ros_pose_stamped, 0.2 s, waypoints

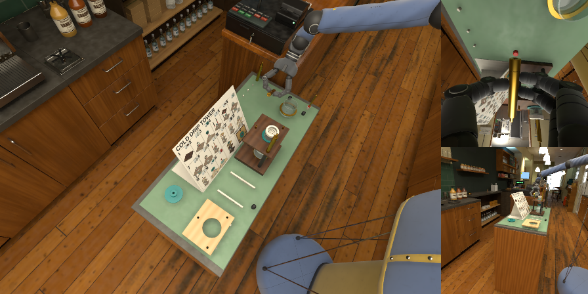R 752 -475 1041, 1 58 -82, -100 -2 -2, 14, tips 0 -20 158, 15 17 160, -15 17 160. Base. Camera 583 354 1910, 21 -43 -88, -83 -56 8
pose: {position: {x: 0.7522, y: -0.4748, z: 1.0407}, orientation: {x: -0.683, y: 0.664, z: 0.210, w: 0.220}}
gripper: {position: 0.0144}
thumb: {thumb_x: 0.0000, thumb_y: -0.0200, thumb_z: 0.1582}
index: {index_x: 0.0152, index_y: 0.0167, index_z: 0.1597}
middle: {middle_x: -0.0152, middle_y: 0.0170, middle_z: 0.1603}
base: {forward: 0.0000, left: 0.0000, turn_left: 0.000}

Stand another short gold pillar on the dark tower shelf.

pose: {position: {x: 0.7313, y: -0.4677, z: 1.0594}, orientation: {x: -0.640, y: 0.674, z: 0.251, w: 0.272}}
gripper: {position: 0.0005}
thumb: {thumb_x: 0.0000, thumb_y: -0.0172, thumb_z: 0.1566}
index: {index_x: 0.0152, index_y: 0.0135, index_z: 0.1586}
middle: {middle_x: -0.0152, middle_y: 0.0130, middle_z: 0.1583}
